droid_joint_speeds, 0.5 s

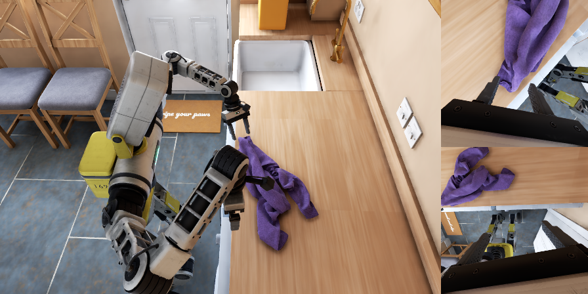R joints 136 48 -95 93 -52 113 -136, 366 -224 1253, -1 9 -100, 16 -98 -9, 110. L joints 83 86 -90 118 100 -59 -31, 391 298 949, 24 -40 -88, -85 -52 1, 60. Torso joints 418. Base. Camera 387 -644 1998, -6 64 -77, 100 4 -4

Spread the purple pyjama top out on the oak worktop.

[0.00, 0.00, 0.00, 0.00, 0.00, 0.00, 0.00, 0.00, 0.18, -0.01, 0.22, 0.03, -0.01, -0.37, 0.40, 0.16, 0.000, 0.000, 0.000, 0.000]
